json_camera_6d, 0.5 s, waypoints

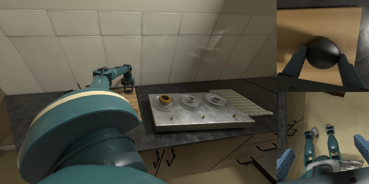R 377 10 12, 0 83 56, 50 49 -72, 110. L -89 -12 841, 0 83 56, 99 7 -10, 56. Base. Head 60 34. Camera 494, 0 -83 -56
{"right": {"position": [0.377, 0.010, 0.012], "rotation": [0.868, -0.280, 0.409, 0.496, 0.490, -0.717], "gripper": 0.110}, "left": {"position": [-0.089, -0.012, 0.841], "rotation": [0.119, -0.560, 0.820, 0.993, 0.067, -0.098], "gripper": 0.056}, "base": [0.000, 0.000, 0.000], "head": [1.051, 0.599]}

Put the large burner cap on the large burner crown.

{"right": {"position": [0.377, 0.011, 0.012], "rotation": [0.868, -0.280, 0.409, 0.496, 0.490, -0.717], "gripper": 0.110}, "left": {"position": [-0.074, -0.052, 0.798], "rotation": [0.136, -0.553, 0.822, 0.991, 0.076, -0.114], "gripper": 0.046}, "base": [0.000, 0.000, 0.000], "head": [1.050, 0.599]}
